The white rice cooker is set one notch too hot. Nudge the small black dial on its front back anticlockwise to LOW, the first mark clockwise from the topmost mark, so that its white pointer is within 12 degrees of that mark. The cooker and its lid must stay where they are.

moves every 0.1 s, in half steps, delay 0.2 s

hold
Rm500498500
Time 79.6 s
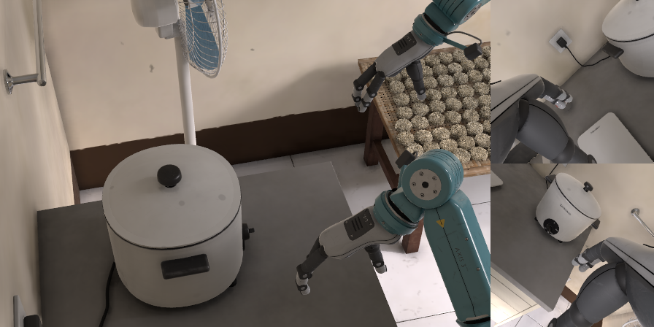C545 R566750538500600500402500479096t515488623i521606624m504606625e644709592 L534741432500600500598500521096t515512623i521394624m504394625e592739392

Ri498500500m500481499
Ri496500500m500456485
Ri495500500m501445462
R500500500m502458456
Ri498500500m502482468
hold
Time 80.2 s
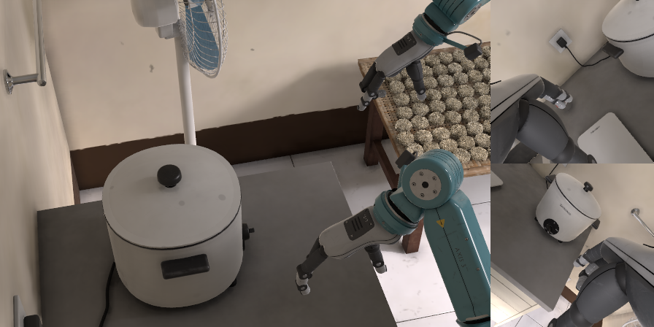C545 R566750538500600500402500479077t515488623i517605624m505553600e644709592 L534741432500600500598500521096t515512623i521394624m504394625e592739392

Rm500499494
Rm500500496
Re492516509
Rm500500498e476540519
Re465556524
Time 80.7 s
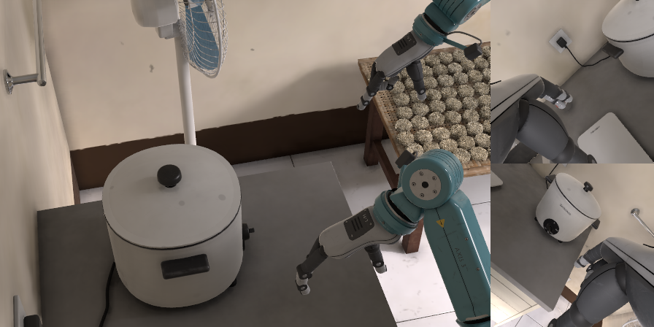C545 R566750539500600500402500479072t515488623i516605624m506544576e644709592 L534741432500600500598500521096t515512623i521394624m504394625e592739392

Re461560523
Re458560517
Re458558514
R496502499496508499500t500506501i499494501e466542509
R489504494486520497500t500511501i499489501e480518503
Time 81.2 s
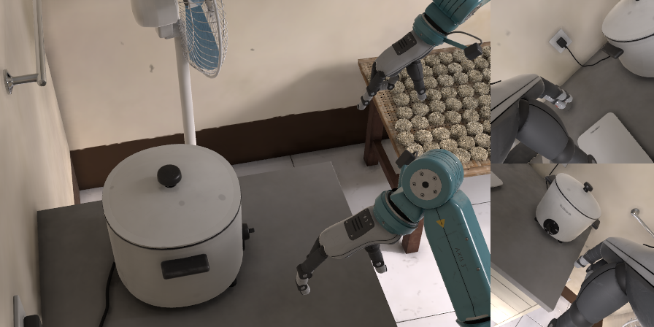C545 R566750538500600500402500479072t515488623i516605624m506544574e636722597 L534741432500600500598500521096t515512623i521394624m504394625e592739392

R483508492479528496500t500511501i500488501e489508500
R479510490476530496500t500513500i500488500
R476512487476530496500t500512500i500488500
R474512486477530497500t500505500i500494500
R473514485477530497500t500520499i501480499m500500498
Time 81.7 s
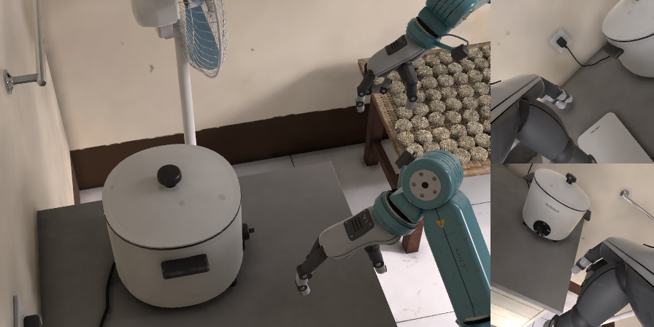C545 R562752536501599484400501499049t515503624i515589625m506544574e630728598 L534741432500600500598500521096t515512623i521394624m504394625e592739392

R470518485477530497500t500502500i500498500m501500500
R469520483477530497500t501514499i501487499m500500499
R467522482475530497500t500495500i500508500m500500501
R469524480475530497500e458552492
R467526479477530497500e452562489
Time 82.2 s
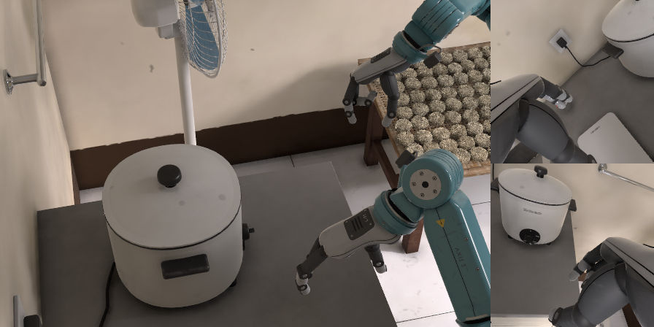C545 R554756531497593463404507525027t516517624i516575625m506544573e623734598 L534741432500600500598500521096t515512623i521394624m504394625e592739392

R466528478477528497500e453558485
R466530478477530497500
R466532478477530497500t500499500
R463530478477530497500
R466532478477530497500
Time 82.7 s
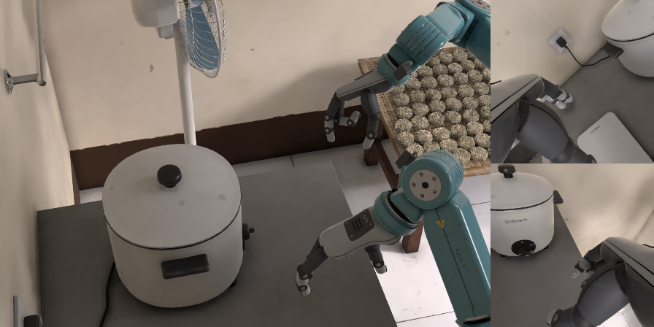C545 R545763525488583446414518548037t515511624i515583625m506544574e611748595 L534741432500600500598500521096t515512623i521394624m504394625e591740392

R467534476477530497500
R466536475476530496500
R467536476476530496500
R469536478477530497500
R467534479477530497500e480550466
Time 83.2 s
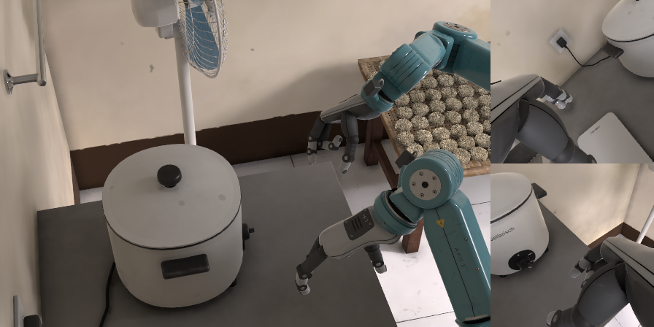C545 R535771518474571434431534564038t515511624i515583625m506544574e603760589 L534741432500600500598500521096t515512623i521394624m504394625e591739393

R466534478477530497500e480554461
R467534476477530497500e481550462
R470534476476530496500
R472532478476530496500
R474530480477530497500
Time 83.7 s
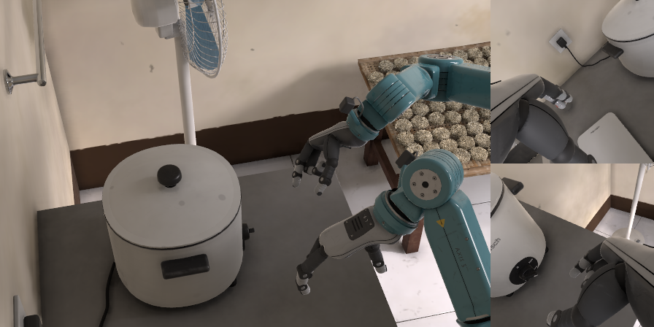C545 R525781511456556430453552571038t515511624i515583625m506544574e597774578 L534741432500600500598500521096t515512623i521394624m504394625e592739392

R477530480477530497500
R477528480477530497500
R477526483477530497500
R482524485477530497500e497540458
R484522485476530496500e501552442
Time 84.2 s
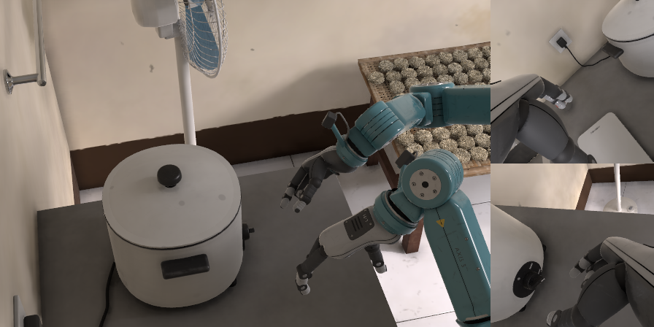C545 R518788506439543434474568568038t515511624i515583625m506544574e595784569 L534741432500600500598500521096t515512623i521394624m504394625e592739392

R489514489483522497500e503544449
R494506494493510499500e501522473
hold
hold
R500500500
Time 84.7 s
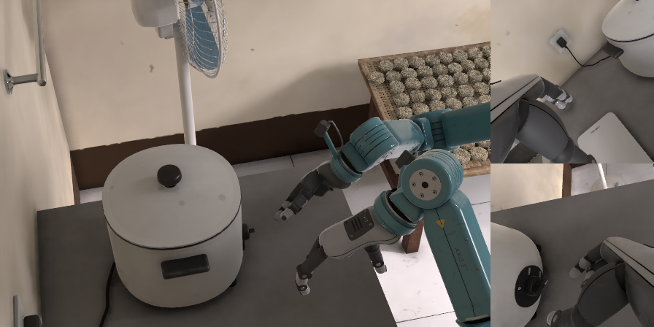C545 R516791504430537439486577563038t515511624i515583625m506544574e595792560 L534741432500600500598500521096t515512623i521394624m504394625e592739392

R493504499t500504500i500496500
R467518490500502500500t500505500i500494500e494518463
R442530482t501518498i501482498m500500498
R435528481t500501500i500499500m500500501
R439514488t501513498i501488498m500500499
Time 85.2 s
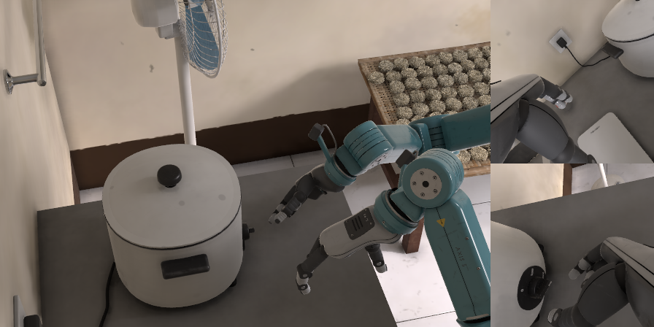C545 R511793503429537440486577563032t515514624i516578625m506544574e594794557 L534741432500600500598500521096t515512623i521394624m504394625e592739392

R455504492t499494501i499507501m500500501
R469500492
R484500496t499492501
hold
Rt500499500
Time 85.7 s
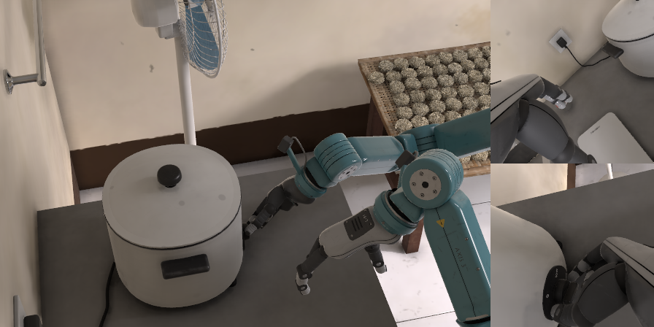C545 R498796500429537440486577563028t515517624i515577625m506544574e588793548 L534741432500600500598500521096t515512623i521394624m504394625e592739392

R500500500
Rt500502500
Rt500506500i500495500
hold
Rt500505500i500495500
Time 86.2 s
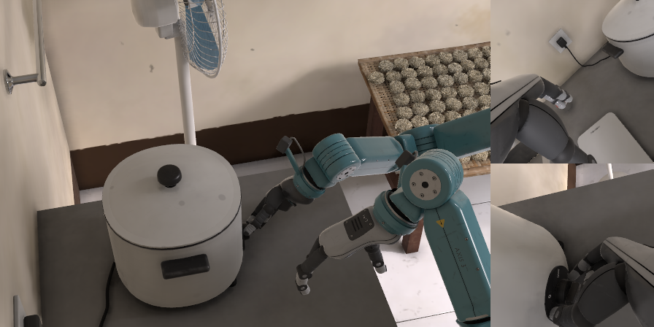C545 R498796500429537440486577563029t515517624i515578625m506544574e588793548 L534741432500600500598500521096t515512623i521394624m504394625e592739392

Rt500504500i500495500
Rt500504500i500495500
Rt500504500i500495500
Rt500504500i500495500
Rt500505499i500495499
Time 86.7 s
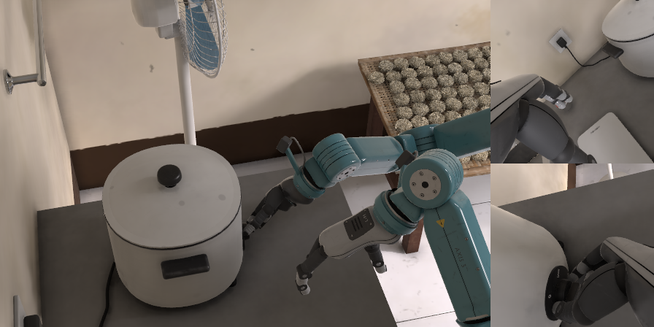C545 R498796500429537440486577563018t515524625i515570626m506544574e588793548 L534741432500600500598500521096t515512623i521394624m504394625e592739392

Rt501514496i502486496m500500497
Rt502523492i503477492
R500498500509500503500t503525491i504475491m500500497
R501496499523500506500t503526491i504475491m500500497
R500496497533500507500t502525492m500500497
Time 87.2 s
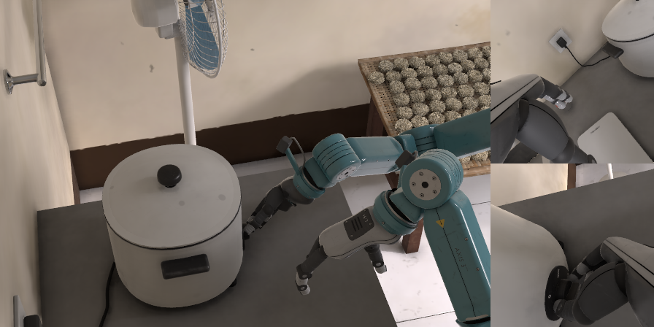C545 R498796500429537440486576563015t515526624i515568625m506544572e588793548 L534741432500600500598500521096t515512623i521394624m504394625e592739392

R500496497535500507500m500500497
R500496497537500508500m500500497
R500498497537500508500e484486493
R501498496537500508500t501517495i502482495m500500497e486486494
R501498496535500507500t501511497i501489497m500500497e487488490
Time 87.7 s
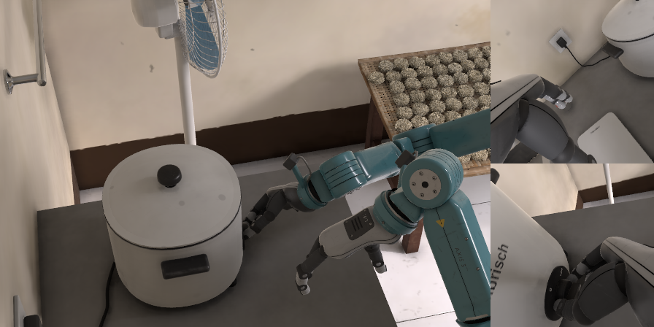C545 R498796499426549453482553583014t515527624i516568625m506544567e585790546 L534741432500600500598500521096t515512623i521394624m504394625e592739392

R501498496535500507500e489490489
R501500496535500507500t501511498m500501498
R501500496535500507500
R501500496535500507500
R501500496537500508500
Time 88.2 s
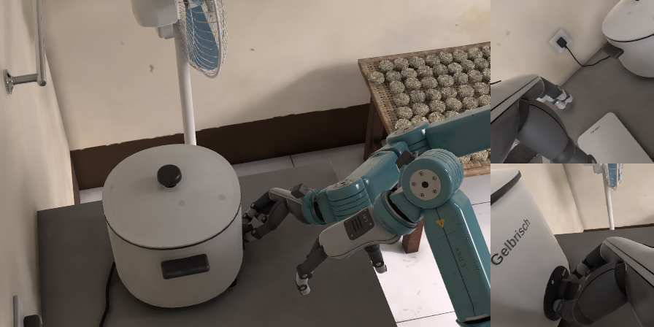C545 R499796499422556471480522595016t515526624i515568625m506544563e582787543 L534741432500600500598500521096t515512623i521394624m504394625e592739392

R501500496537500508500
R501500496535500507500t501513497i502487497
R500500494535500507500t501515496i502486496e490490490
R500500494535500507500e490488490
R501502496535500507500t500512497i501488497
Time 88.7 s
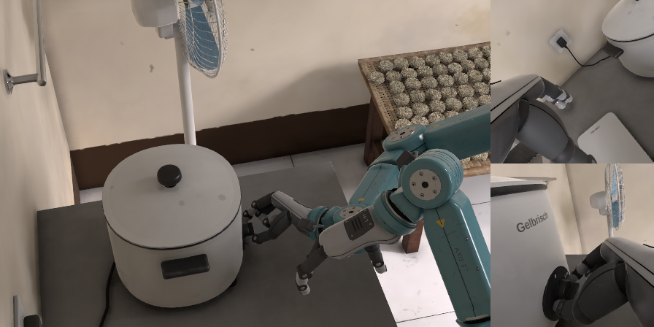C545 R499795499418557490479488597016t515526624i515568625m506545563e580786539 L534741432500600500598500521096t515512623i521394624m504394625e592739392

R500500497525500505500
R500500500511500503500
R500500500
hold
R500500500500500500500
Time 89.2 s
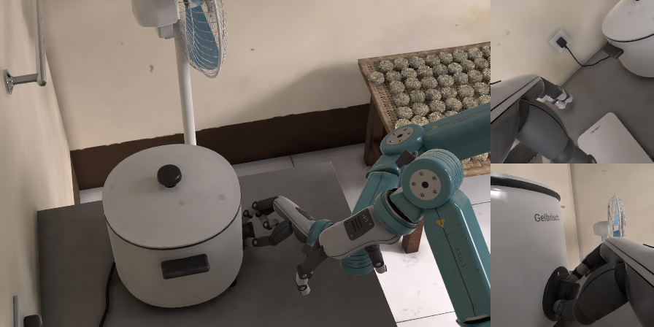C545 R499795498416554502480466592016t515526624i515568625m506545563e578785537 L534741432500600500598500521096t515512623i521394624m504394625e592739392

Rt501508498i502492498
R501502501t500502500i500498500
R504502501t500499500i500501500
R507500501t500499500i500501500
R514500503t500498500i500502500
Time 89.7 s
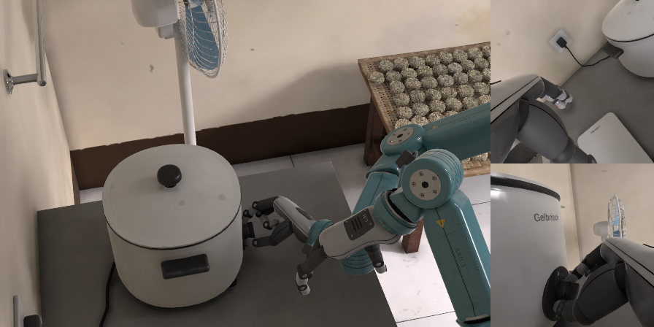C545 R499795499416554502480466592018t515525625i515569625m506545563e579785537 L534741432500600500598500521096t515512623i521394624m504394625e592739392

R531498508t500498500i500502500
R551498511t500493500i500506500m500499502
R572492515t500489500i500511500m500499506e530528530
R586486518t500485500i500516500m500498507e544542527
R582484516t500483500i500518500m500499507e550550515
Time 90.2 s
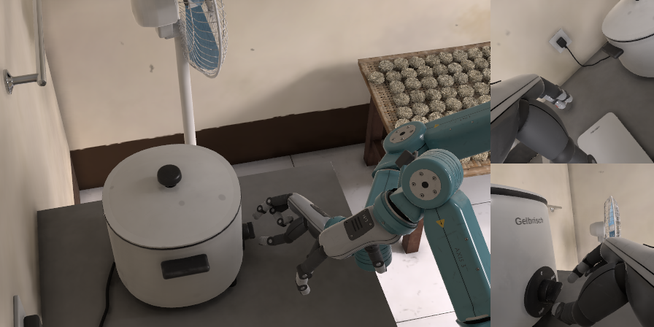C545 R507795500416554502480466592024t515520625i515574625m506544564e581786541 L534741432500600500598500521096t515512623i521394624m504394625e592739392

R565486514t500482500i500518500m500500505e550550501
R535492507t500482499i500517499m500501504e532534496
R511496503t501485498i501512498e513514496
hold
hold
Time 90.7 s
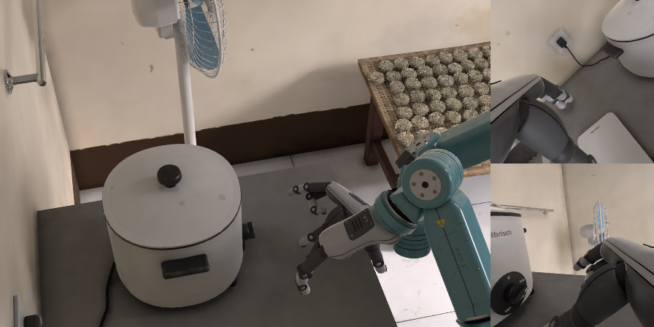C545 R523792504416554501480466592064t515493624i515602625m506543573e592797544 L534741432500600500598500521096t515512623i521394624m504394625e592739392

Rt500499500i500501500
hold
hold
hold
hold
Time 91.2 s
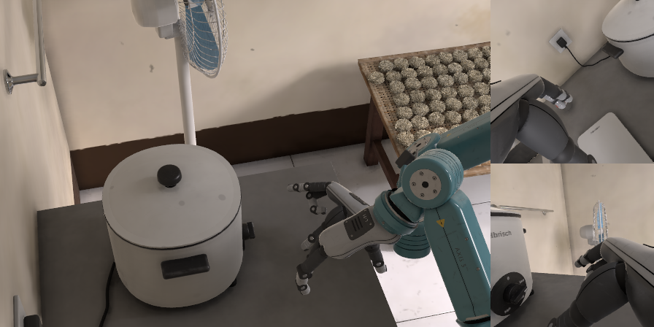C545 R523792504416554502480466592072t515488623i516606624m506544574e592798544 L534741432500600500598500521096t515512623i521394624m504394625e592739392

hold
hold
hold
hold
hold
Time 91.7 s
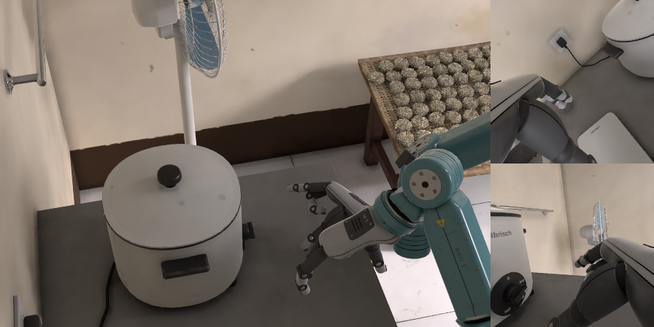C545 R523792504416554502480466592072t515488623i516606624m506544574e592798544 L534741432500600500598500521096t515512623i521394624m504394625e592739392

hold
hold
hold
hold
hold
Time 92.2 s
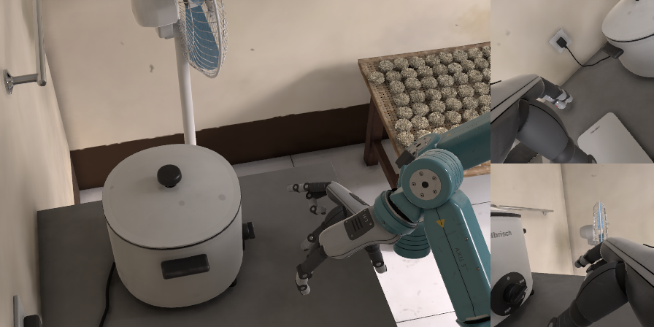C545 R523792504416554502480466592072t515488623i516606624m506544574e592798544 L534741432500600500598500521096t515512623i521394624m504394625e592739392

hold
hold
hold
hold
hold
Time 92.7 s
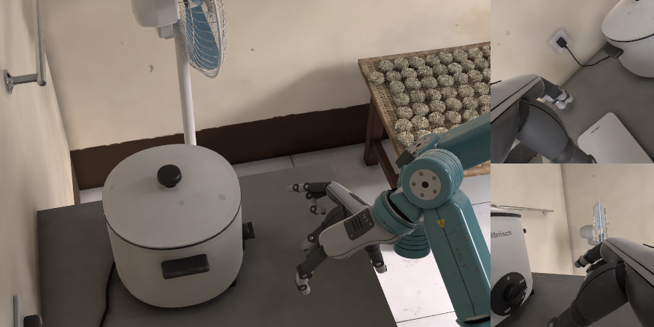C545 R523792504416554502480466592072t515488623i516606624m506544574e592798544 L534741432500600500598500521096t515512623i521394624m504394625e592739392

done
